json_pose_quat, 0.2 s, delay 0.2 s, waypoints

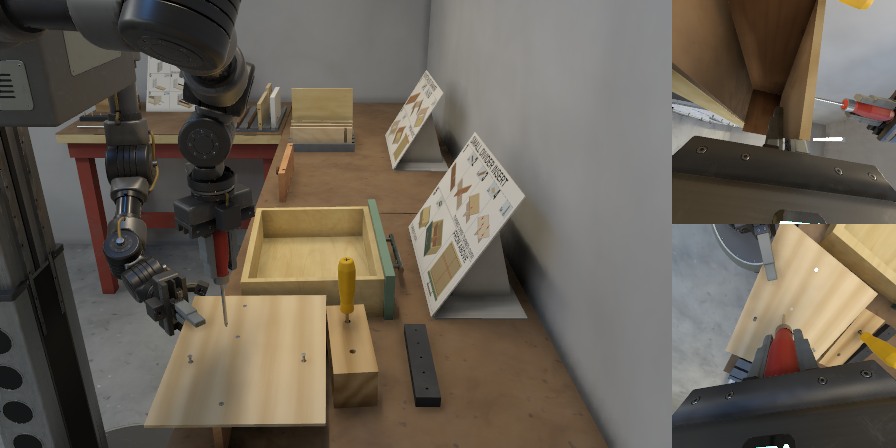R 367 -225 1037, 0 1 -100, 70 72 1, 27. L 303 -171 887, 68 -73 0, 0 0 100, 5. Base. Camera 560 -995 1469, -1 91 -42, 100 2 0
{"right": {"position": [0.367, -0.225, 1.037], "rotation": [0.003, -0.377, -0.926, -0.004], "gripper": 0.027}, "left": {"position": [0.303, -0.171, 0.887], "rotation": [0.659, 0.658, 0.258, 0.257], "gripper": 0.005}, "base": [0.000, 0.000, 0.000]}

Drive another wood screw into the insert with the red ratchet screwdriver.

{"right": {"position": [0.324, -0.272, 1.039], "rotation": [0.004, -0.228, -0.974, 0.000], "gripper": 0.000}, "left": {"position": [0.304, -0.172, 0.887], "rotation": [0.659, 0.654, 0.262, 0.262], "gripper": 0.000}}
